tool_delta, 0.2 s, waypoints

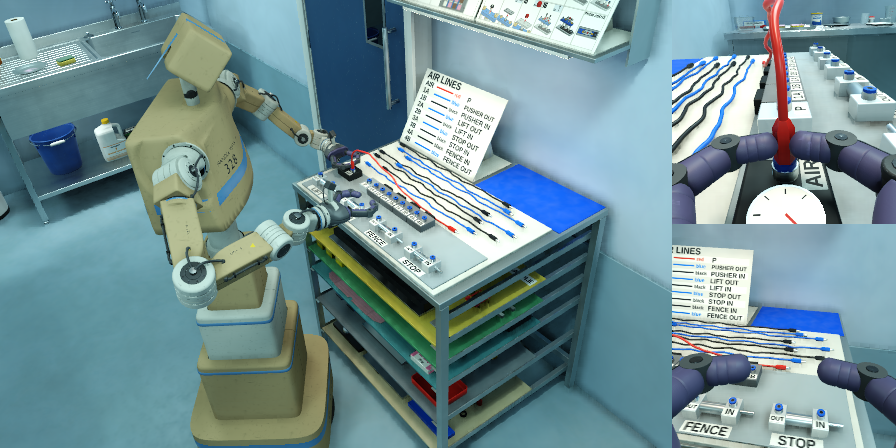R -7 856 1302, 76 14 63, 64 0 -77, 40, tips 0 -28 130, 0 28 131. L -52 1086 1874, 53 5 -84, -84 0 -53, 6, tips 0 11 130, 0 -11 131. Base. Camera 1157, -6 58 81, 99 10 0

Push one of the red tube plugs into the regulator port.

R500500500500500500501t500499500i500500500 L502500500500498500494t500497498i500505497 B500501500
